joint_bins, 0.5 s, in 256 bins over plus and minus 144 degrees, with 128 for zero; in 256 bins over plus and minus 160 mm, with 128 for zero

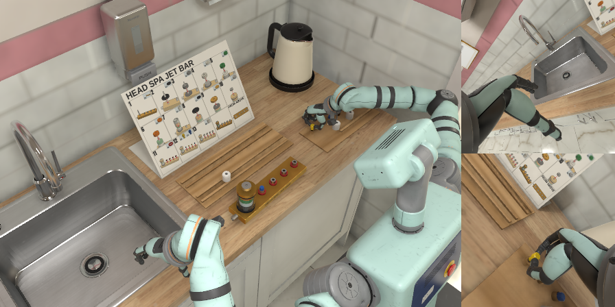R joints 71 82 -52 113 89 -76 68, 556 -282 34, 0 0 -100, 99 12 0, 3, tips 15 26 90, 15 48 92, 6 37 54. L joints 133 125 -77 114 136 -125 83, 356 478 272, 0 1 -100, -91 -42 -1, 81, tips 13 10 103, 18 -89 104, 3 -90 105. Torso joints 179. Base. Camera -89 690 1118, 50 -46 -73, -68 -73 -1

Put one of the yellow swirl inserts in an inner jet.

134 122 127 133 130 122 132 0 128 128 128 128 128 128 128 129 127 128 128 128 128 128 128 128 255 128 128 128 128 128 128 128 128 128 128 128 128 128
